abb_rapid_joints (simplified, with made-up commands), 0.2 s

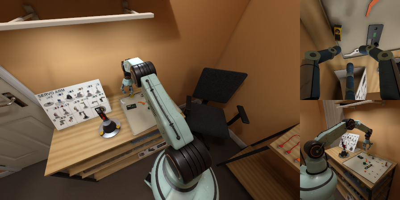R joints 22 57 54 10 64 -144, 622 -219 916, 3 12 -99, -47 88 9, 46, tips 0 -31 146, 27 15 147, -27 16 147. Torso joints 302. Base. Head -48 48. Camera 23 151 1553, 45 -50 -74, -74 -67 0
MoveAbsJ [21.6,57.5,53.6,10.1,64.4,-143.7], v10, fine, tool0;
g_MoveTo 45.9;
Set_thumb [0.0,-30.8,146.4];
Set_index [26.8,15.2,146.9];
Set_middle [-27.0,15.6,146.8];
Set_torso [302.3];
Set_base [0.0,0.0,0.0];
Set_head [-48.1,48.1];

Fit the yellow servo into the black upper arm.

MoveAbsJ [21.3,60.2,48.7,6.3,66.5,-150.0], v100, fine, tool0;
g_MoveTo 46.1;
Set_thumb [0.0,-30.9,146.4];
Set_index [27.1,15.3,147.0];
Set_middle [-26.8,15.1,146.9];
